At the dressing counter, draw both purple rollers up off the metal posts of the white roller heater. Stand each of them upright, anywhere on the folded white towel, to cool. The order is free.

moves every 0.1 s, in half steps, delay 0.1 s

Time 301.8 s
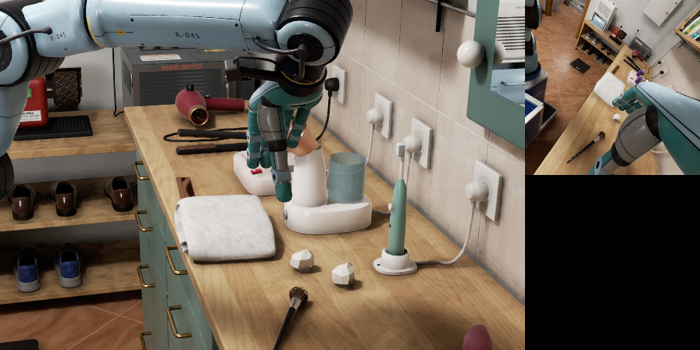C520 R504606538500600500475500597114t518487647i525624648m505625649r485625645l467623622e417564551

hold
R495502512500500498500t500503501i500496501m500496500r500496500l500497501
R487506532501500496500t500507501i500493501m500493500r500493500l500495503
R476510563502500491500t500510501i500491500m500490500r500490500l500493504
R466514592504500489500t500511500i500491500m500490500r500490500
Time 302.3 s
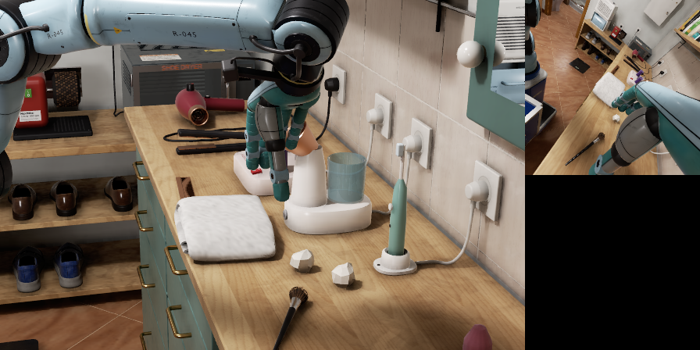C520 R503607540501600500475500597108t518493648i525618650m505619649r485620645l466619624e415563552

R459518615505500486500t500510500i500490500m500489500r500490500l501494503
R454522628505500486500t500510500i500490500m500489500r500490500l500494502
R450522635505500485500t500510500i500489500m500489500r500489500l500493503
R449524638506500484500t500511500i500490500m500489500r500489500l500491502
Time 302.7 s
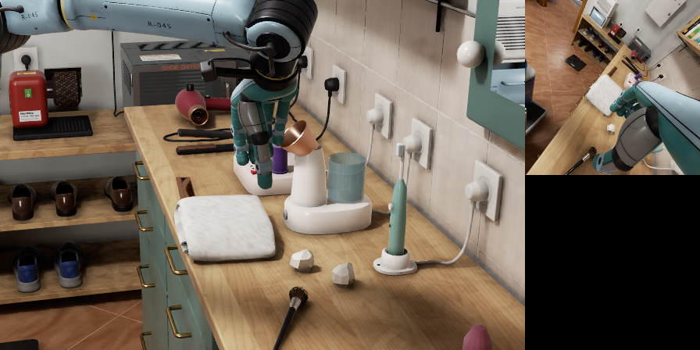C520 R497611561509600502475501597078t518507648i525603649m505604649r485604645l467609629e400555562

R447524640506500482500t500503500i500498500m500499500r500494500l500492501
R449524640508500480500t501517498i500492499m500496499r500496500l500492500
R451524641508500480500t500499500i500498500m500498500l500499500
R454522643509500479500t500501500i500498500m500496500l500498500
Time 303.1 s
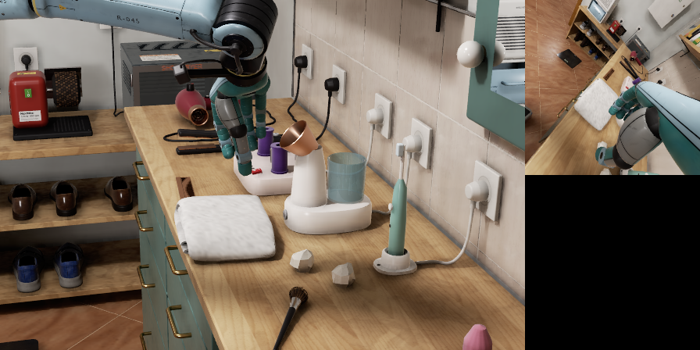C520 R491614583519598504475501597058t518520648i525595649m505597649r485597645l467600630e385551570

R458524644509500479500i500501500r500499500
R462524645509500477500
R469524645509500477500
R475524646509500477500
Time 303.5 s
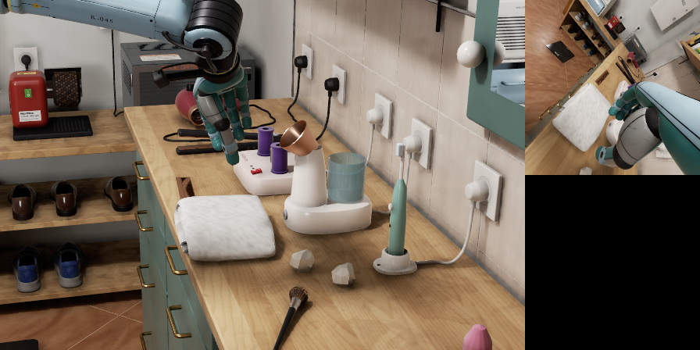C520 R486618603528596506475501597062t518516648i525596649m505596649r485596645l467598630e375550573

R483524646509500477500
R492524648509500477500
R500522648509500477500
R509524648509498477500
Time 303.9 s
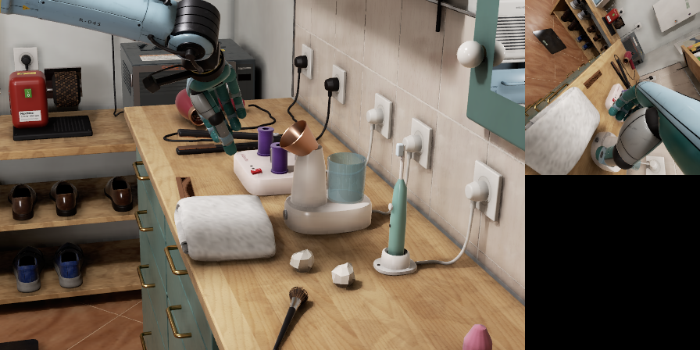C520 R485621626540591509476501597062t518516648i525596649m505596649r485596645l467598630e369550574

R518524646509498477500
R527522646509498477500
R536522644509500479500
R544520642508500480500
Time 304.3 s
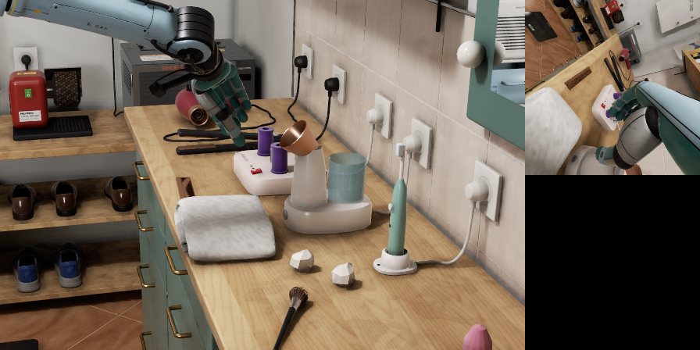C520 R490625651551585512475501597062t518516648i525596649m505596649r485596645l467598630e374550577

R552520640508500482500
R556520639508498482500
R556524633508498484500
R554530625506498484500
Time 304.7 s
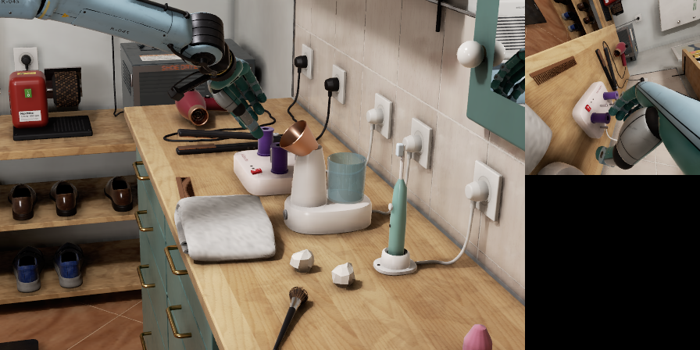C520 R499628672558580514475501597062t518516648i525596649m505596649r485596645l467598630e385552585

R547536604507500486500
R535540578505500486500
R521536546
hold
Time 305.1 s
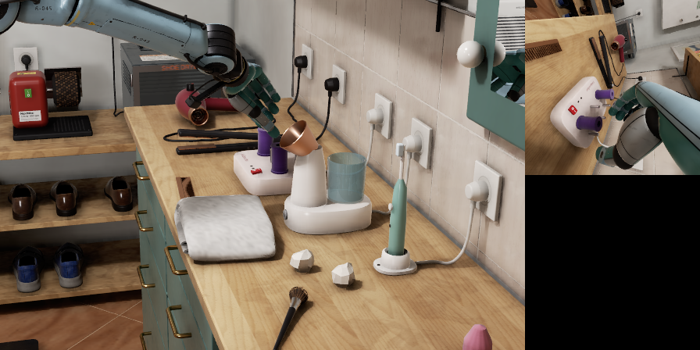C520 R506634686564576516475501597062t518516648i525596649m505596649r485596645l467598630e393556592

hold
R503502503501500498500
hold
hold
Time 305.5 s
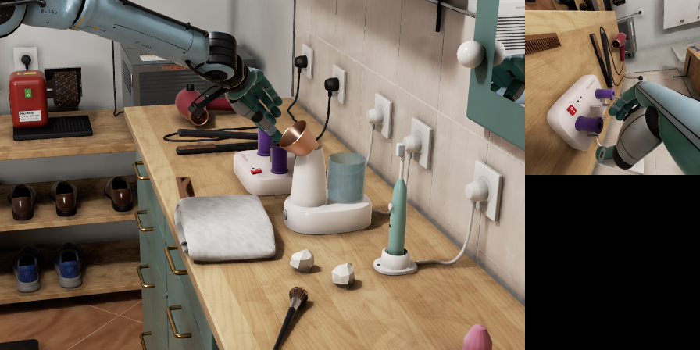C520 R507635687565575516475500597062t518516648i525596649m505596649r485596645l467598630e394556593

R501500504
R509504519t500504500i500496500m500496500r500496500l500496500
R517510535t500505500i500495500m500495500r500495500l500495500
R520524540t500501500i500499500m500500501
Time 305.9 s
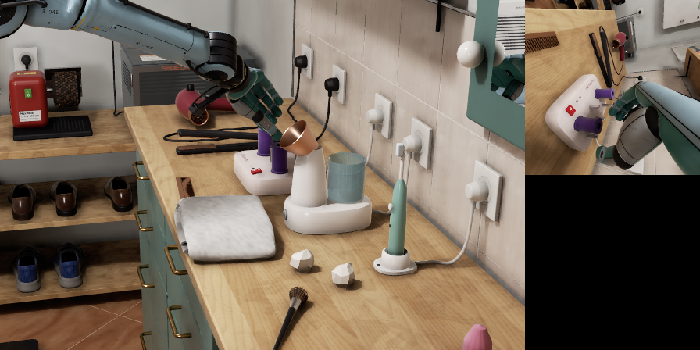C520 R508636689565574516475500597056t518519648i525593649m505593649r485593645l467595630e395557594

R519536537t500511499i500495500m500498500
R512552524t500501500i500499500
R507562513t500507499i500496500m500496499
R501564504t500496500i500501500m500499500e520508516
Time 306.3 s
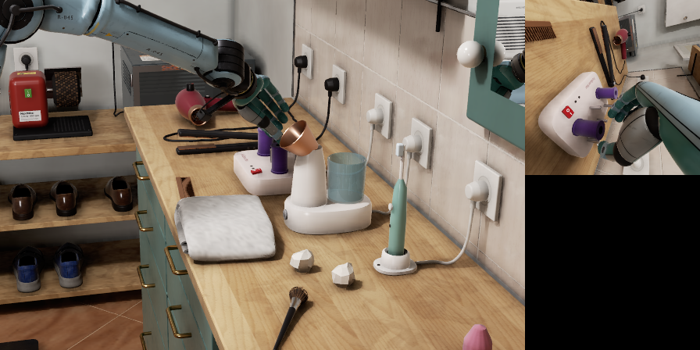C520 R510643694565575516475500597049t518524648i525590649m505591649r485592645l467594630e400559598

R500556500e517504512
R500538500
hold
R500506500
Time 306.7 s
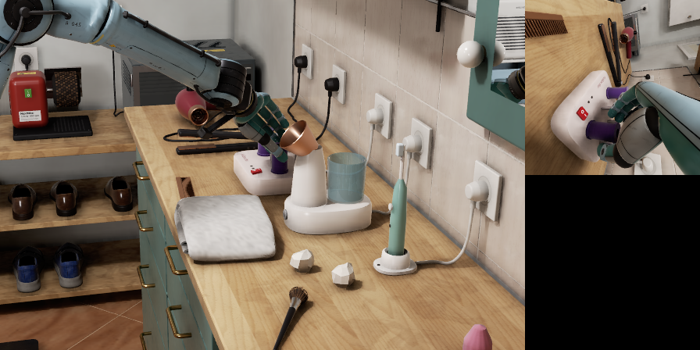C520 R510650694565574516475500597052t518521648i525591649m505590649r485592645l467594630e402560600

hold
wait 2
R500504500t500503500i500497500m500497500r500496500l500496500
R500506500t500507500i500493500m500493500r500493500l500493500
Rt500510500i500491500m500490500r500490500l500490500
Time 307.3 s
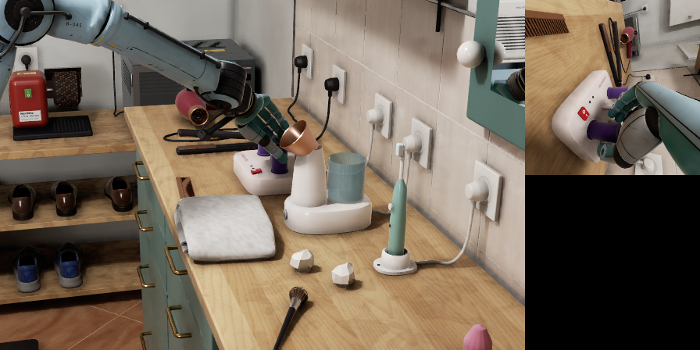C520 R510651694565574517475500597049t518522648i525589649m505589649r485589645l467591630e403560600

Rt500511500i500490500m500489500r500490500l500490500
Rt500510500i500489500m500489500r500489500l500489500
Rt500509500i500496500m500495500r500495500l500495500
Rt500502499i500500499m500500499r500496500l501497500
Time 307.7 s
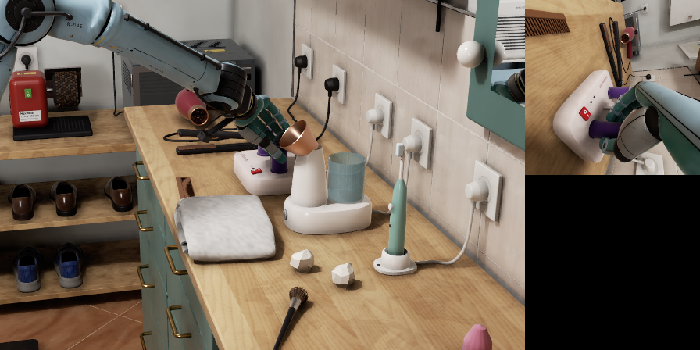C520 R510651694565574516475500597030t518531648i525579649m505578650r485578645l467580630e403560600

Rt501509497i500498498m500499498
Rt501514496i500493498m500496498
Rt501514496
R500492500t501514496i500491498m500494498r500499500l500499500
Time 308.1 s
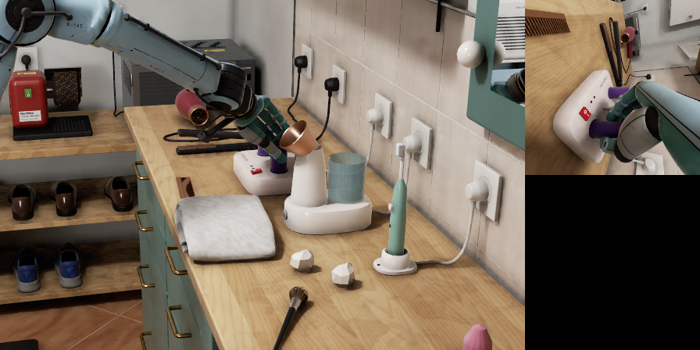C520 R510651694565574516475500597029t518533648i525579649m505579649r485574645l468577630e403560600

R500482500m500493498l500498500
R500464500r500499500
R500446498i499491498
R500428498
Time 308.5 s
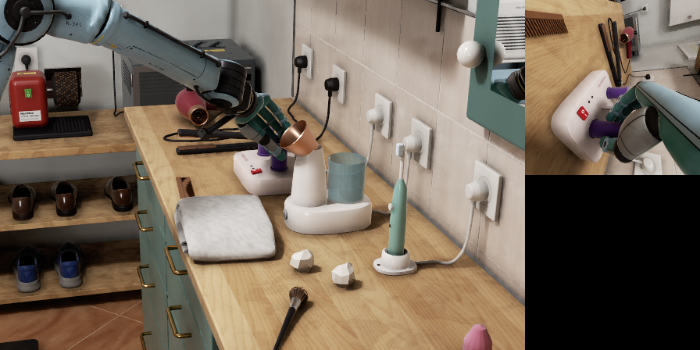C520 R510649694565574516475500597028t518533647i525579649m504579649r485573645l468575630e402560600

R497416495
R488422468
R475438436
R462462402
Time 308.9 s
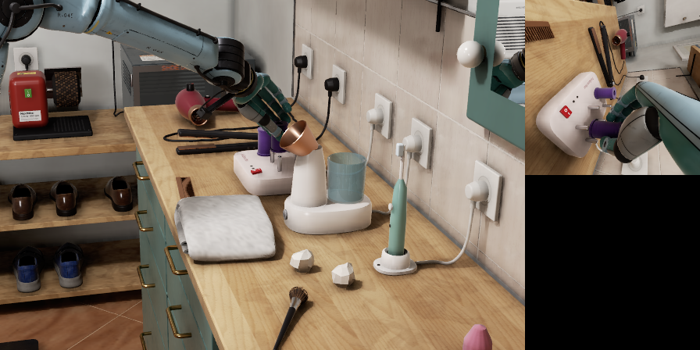C520 R509636692565574517475500597028t518533647i525579649m504578649r485573645l468575630e396556595

R456482385
R457496372500500500500
R462504367
R467506362
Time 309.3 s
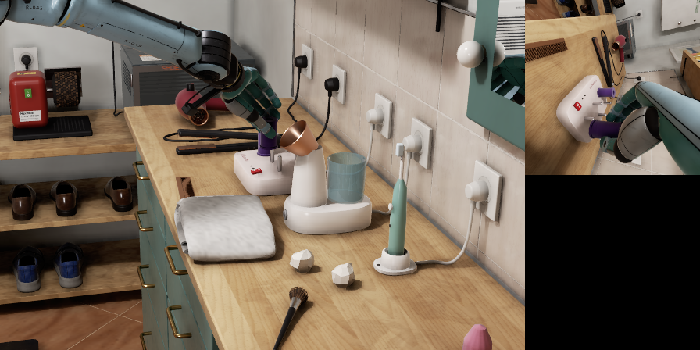C520 R503633677565574517475500597028t518533647i525579649m504578649r485573645l468575630e388553587

R471508361
R475508360
R477508361
R481512361
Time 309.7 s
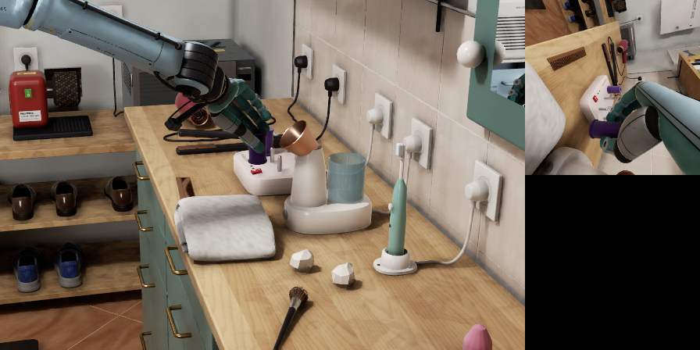C520 R497634653565574518475499597028t518533647i525579649m504578649r485573645l468575630e375551577

R484518362
R487530376
R487544394
R493550426
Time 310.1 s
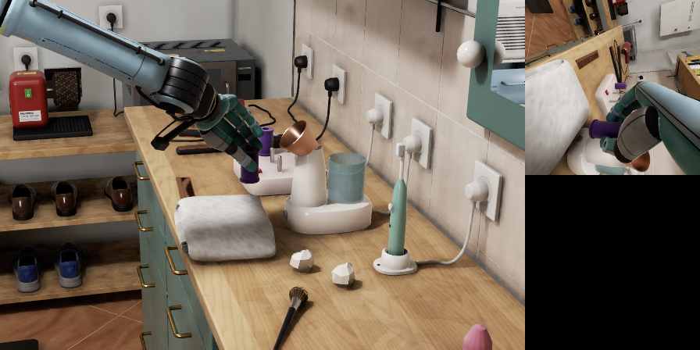C520 R494637632565574518475499597028t518533647i525579649m504578649r485573645l468575630e369551574

R495548454
R499536478
hold
hold
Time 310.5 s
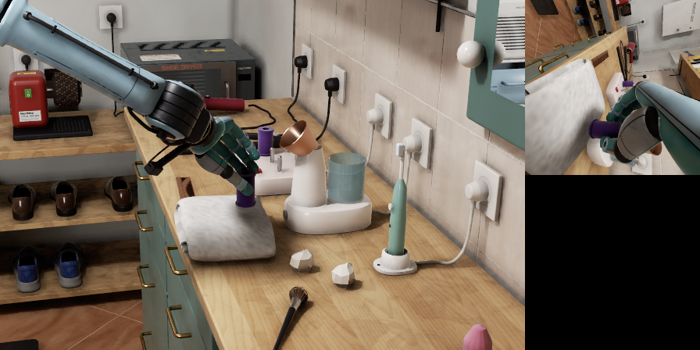C520 R493644625565574517475500597028t518533647i525579649m504578649r485573645l468575630e370551574

hold
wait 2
R500502500
R500506500
R500512500
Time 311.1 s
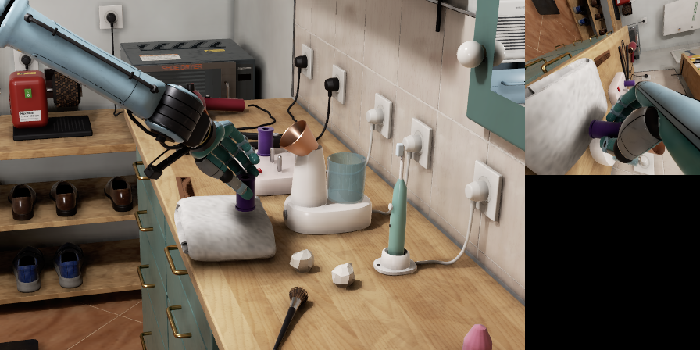C520 R493644625565574517475500597028t518533647i525579649m504578649r485573645l468575630e370551574

R500514500
R500516500
R500514498
R500514498
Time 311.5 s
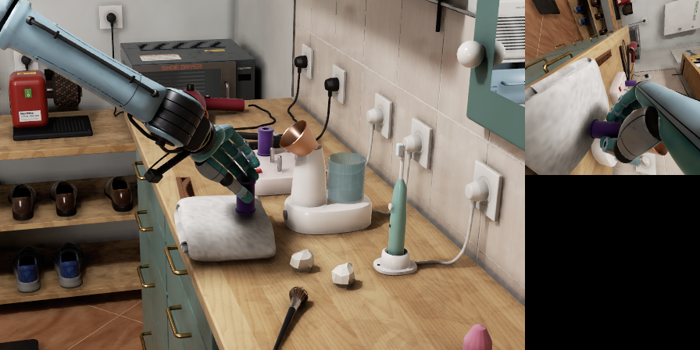C520 R493647625565574517475500597028t518533647i525579649m504578649r485573645l468575630e371551574

R500512500t500514497m501494498
R500512500
R500498500
R500496500
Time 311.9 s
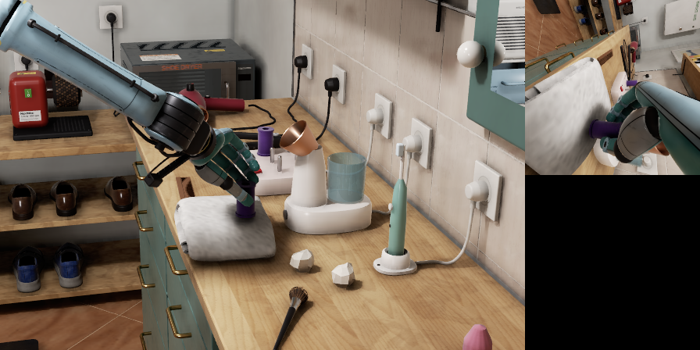C520 R493648625565574517475500597028t517533648i525578649m505578649r485573645l468575630e372552574

hold
hold
hold
hold
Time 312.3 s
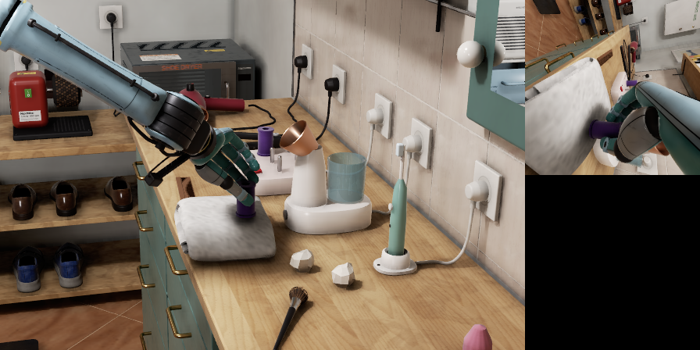C520 R493647625565574517475500597028t517533648i525578649m505578649r485573645l468575630e371552574

Rt501509498i500495499m500496499
R500498500t500501500i500499500m500499500
Rt500499500i500501500m500501500r500501500l500501500
hold
R500498500t500500499i500501500m500501500r500502500l500502500
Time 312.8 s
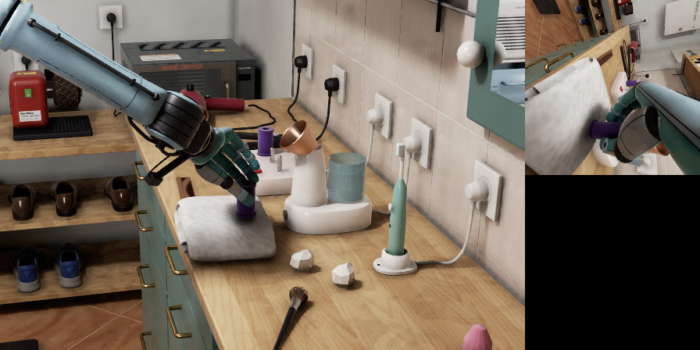C520 R493647625565574517475500597031t517531648i525580649m505579650r485573645l468575630e371551574

Rt500499500i500501500m500501500r500502500l500502500
R500494500t500496500i500504500m500504500r500504500l500504500
R500490500t500493500i500508500m500508499r500510500l500510500
R500474500t500491500i500510500m500510499r500516500l500515500
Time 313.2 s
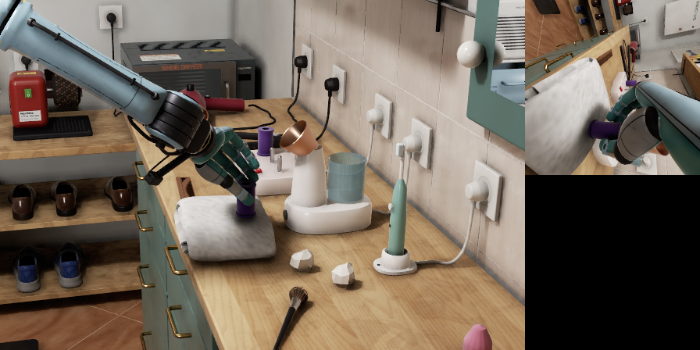C520 R493647625565574517475500597039t517527648i525584649m505584649r485579645l467581630e371551574

R499454502t500490500i500511500m500511500r500516500l500517500
R501434522t500492500i500508500m500508500r500512500l500512500
R503424549
R506436585
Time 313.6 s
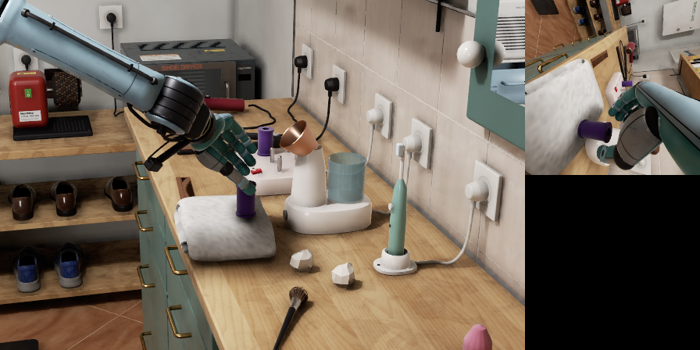C520 R493638627565574517475500597061t517517648i525595649m505595649r485596645l467598630e368551574

R508454613t501499500
R509478634
R509488642
R510496646
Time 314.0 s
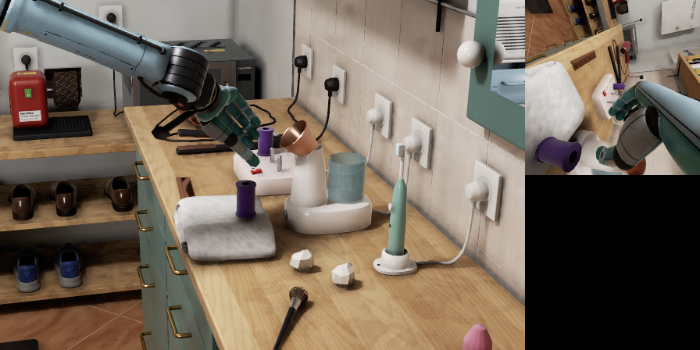C520 R495633646565575516476501597062t518516648i525596649m505595649r485596645l467598630e372551576

R508498646
R509500648
R509500648
R509500648
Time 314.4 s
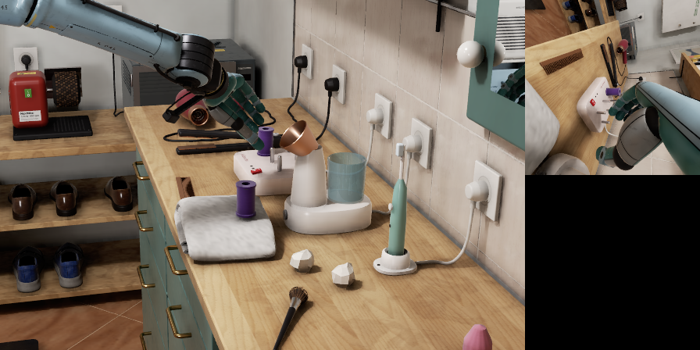C520 R498632669565575516476501597062t518516648i525596649m505595649r485596645l467598630e380552582

R510502646
R510502646
R510500648
R510500648
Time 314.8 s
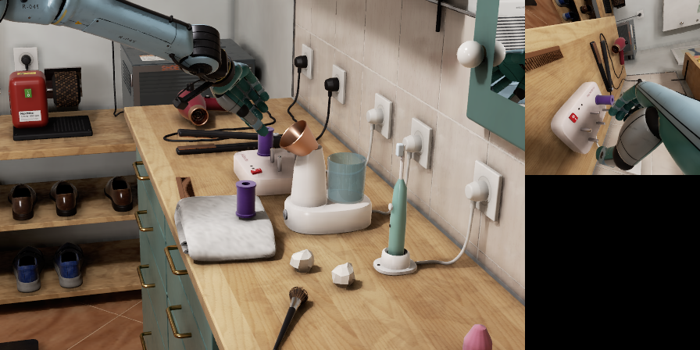C520 R500632691565575516476501597062t518516648i525596649m505595649r485596645l467598630e390555592

R510500646
R509506640
R508508630
R507514605
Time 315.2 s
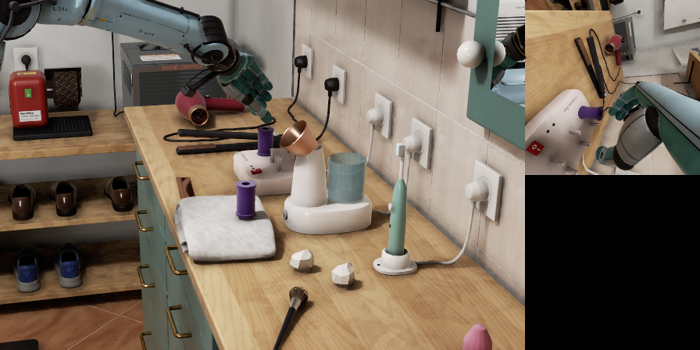C520 R502632711565575516476501597062t518516648i525596649m505595649r485596645l467598630e396558602

R506520577
R503516547
R503510522
hold
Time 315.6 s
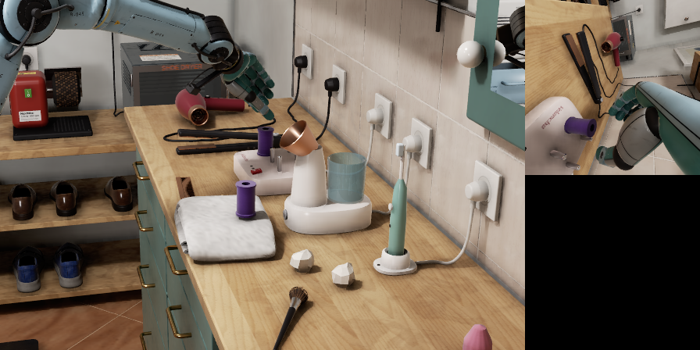C520 R503635723565574516475500597062t518516648i525596649m505596649r485596645l467598630e402563611

hold
hold
hold
R497528497t500504500i500496500m500497500r500496500l500498500
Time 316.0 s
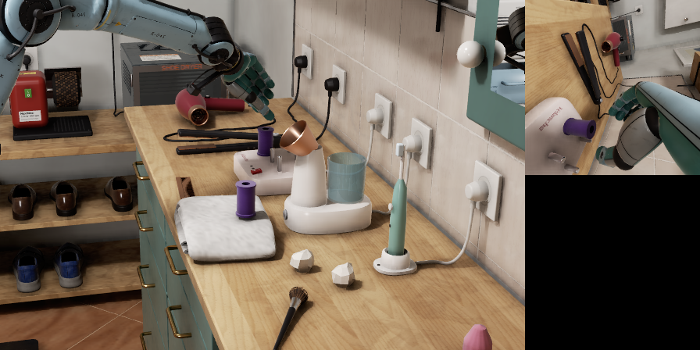C520 R503635723565574517475500597062t518516648i525596649m505596649r485596645l467598630e402563611

R497554495t500507500i500493500m500493500r500493500l500494500
R497574495t500510500i500490500m500490500r500490500l500491500
R499574496t500511500i500490500m500489500r500489500l500490500
R500562498t500510500i500489500m500489500r500489500l500490500
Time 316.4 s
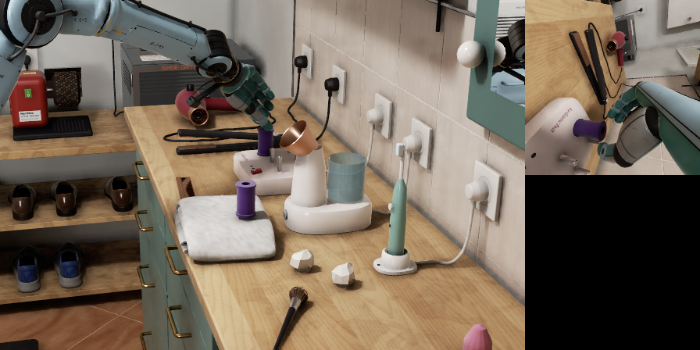C520 R503644723565574517475500597042t518526648i525585649m505585649r485586645l467589630e403564612

R500550500t500509500i500489500m500490500r500489500l500489500
R500532500t500509500i500494500r500494500l500489500
Rt500499500i500499500m500501500r500495500l500495500
Rt501505498i500497498m500500499l500497500
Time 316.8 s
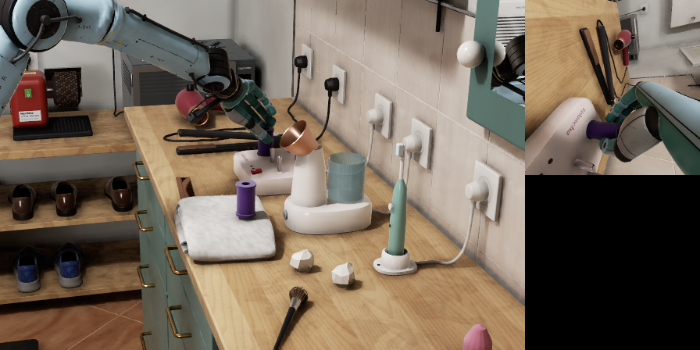C520 R503650723565574517475500597030t517531649i525578650m505579650r485576645l467576630e404566614

Rt502511497i500494498m500497499
Rt502515496i500492498m500496499
Rm500496499
Rt502515497i499490498m500495499r500498500l500499500
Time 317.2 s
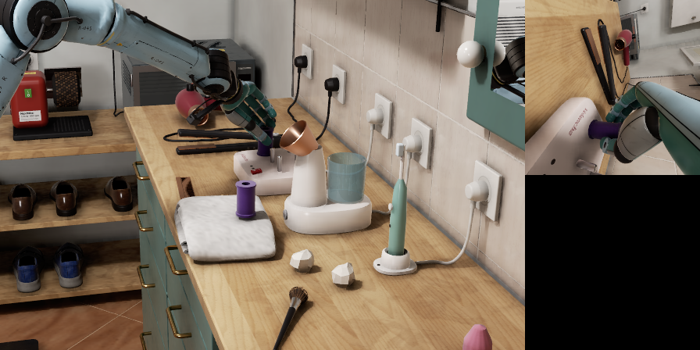C520 R503651723565574517475500597028t518532647i525578649m505579649r485574645l467576630e404566614

Rt502514497
R500492500m500494498
R500482500
R500464500
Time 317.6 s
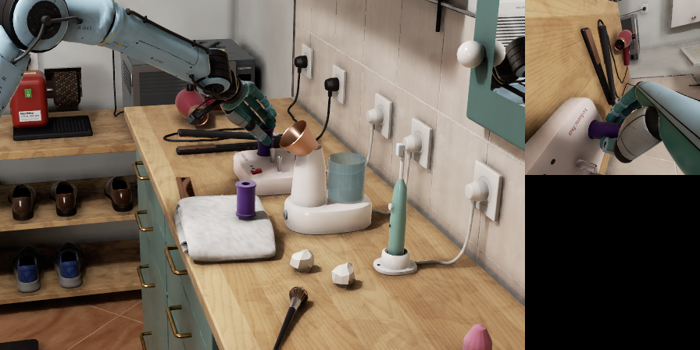C520 R503650723565574517475500597028t518532648i524578650m505578649r485572645l467575630e404565613

R500446500
R500428500
R499418494
R491422463
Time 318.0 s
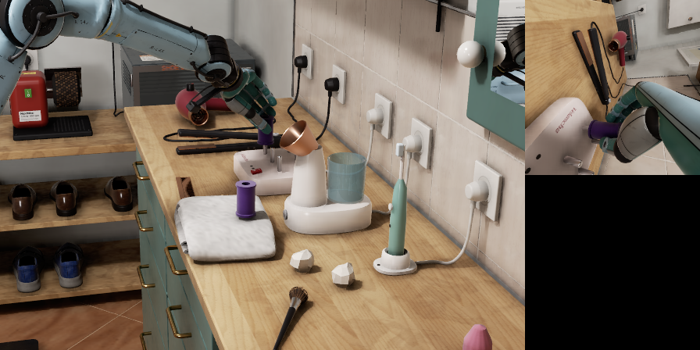C520 R503641723565574517475500597028t518532648i524578650m504578649r485572645l467575630e402563612

R482438424
R473462387
R468482366
R464498356
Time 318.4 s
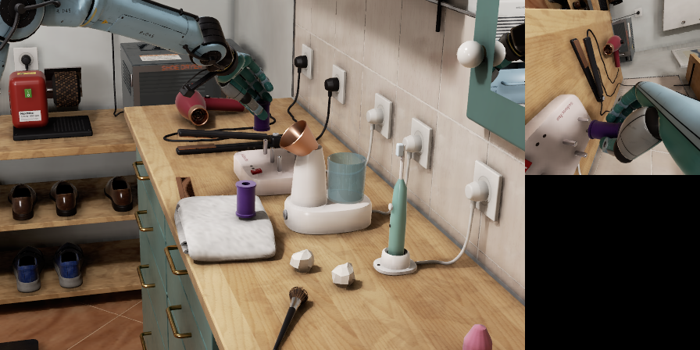C520 R500633712565574517475500597028t518532648i524578650m504578649r485572645l467575630e397559604

R464502350e431462409
R464506348
R464508348
R462510349
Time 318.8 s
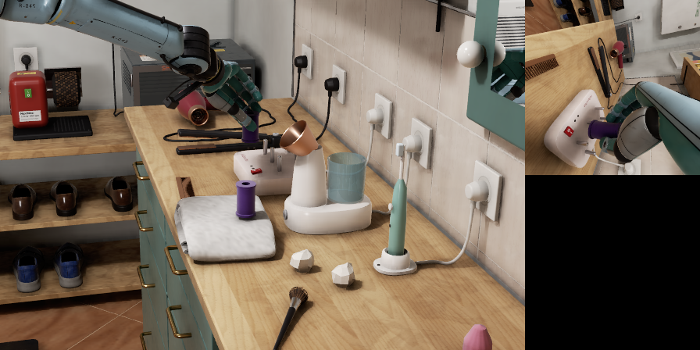C520 R494633689565574518475499597028t518532648i524578650m504578649r485572645l467575630e386554590

R462508351
R462508351
R464508350
R464510348
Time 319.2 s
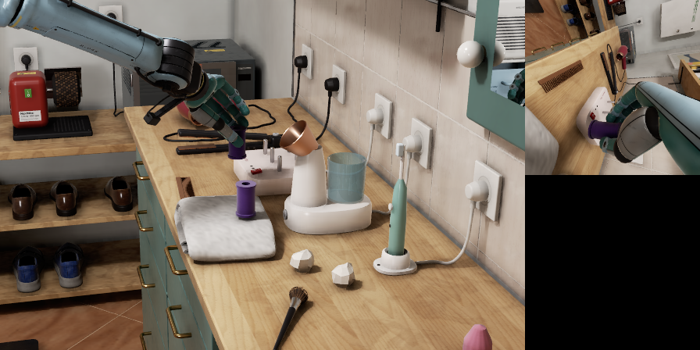C520 R486634663565574518475499597028t518532648i524578650m504578649r485572645l467575630e370551577

R464514350
R467526362
R471540379
R479552412t500515496i500490497
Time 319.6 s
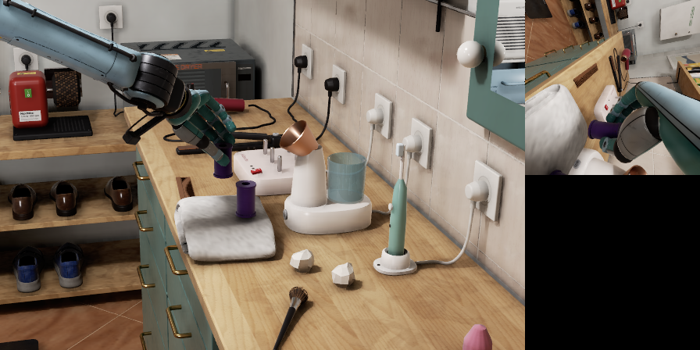C520 R480637641565574518475499597028t518532648i524578650m504578649r485572645l467575630e358551572

R487552444
R493540471
hold
hold
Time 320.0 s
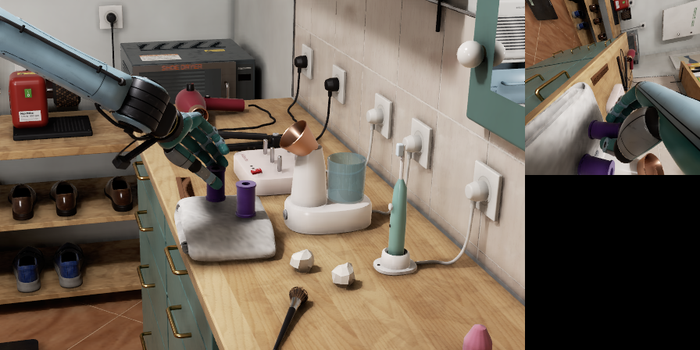C520 R479644634565574517475499597028t518532648i525578649m504578649r485572645l467575630e357551572

hold
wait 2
R500502500
R500508500
R500512500
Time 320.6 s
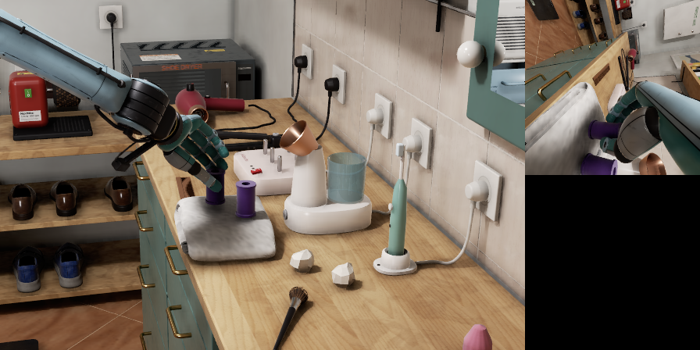C520 R478644634565574517475500597028t518532648i525578649m504578649r485572645l467575630e357552572

R500514500
R500514500
R500514500
R500514500
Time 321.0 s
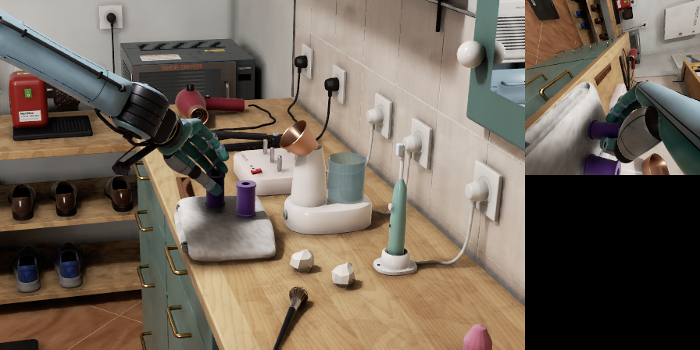C520 R479647634565574517475500597028t518532648i525578649m504578649r485572645l467575630e359552572

R500512500
R500500500
hold
hold
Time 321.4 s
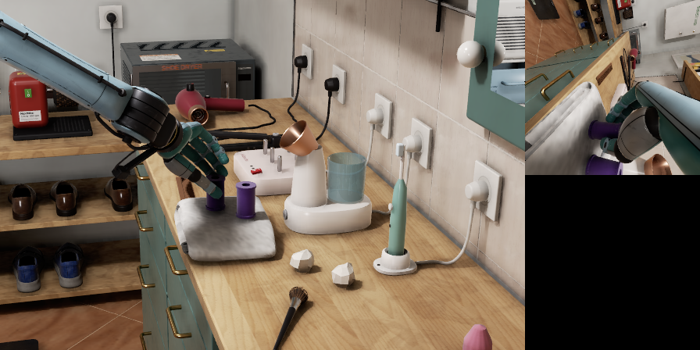C520 R478648634565574517475500597028t517532648i525577649m504578649r485572645l467575630e359552572

hold
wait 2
R500498500t502514497i500492498m500496499
Rt501506499i500496499m500498499
R500496500t499500500i499500500m500500499
